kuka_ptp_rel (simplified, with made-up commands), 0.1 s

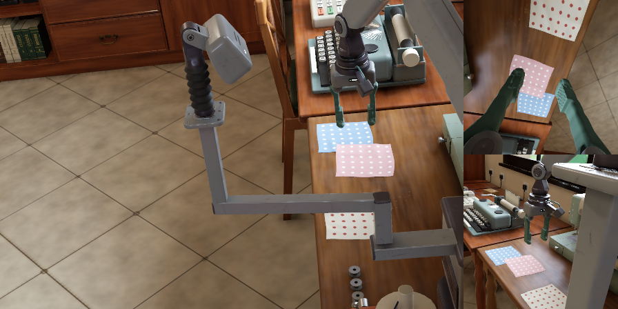R joints -27 44 90 -1 45 31, 417 213 175, 1 -1 -100, 5 100 -1, 48. Camera -985 298 1035, 83 11 -55, 4 -99 -14

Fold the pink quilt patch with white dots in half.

PTP_REL {A1 0.12, A2 4.75, A3 -5.62, A4 -0.09, A5 0.87, A6 0.39}
GRIP(34.8)
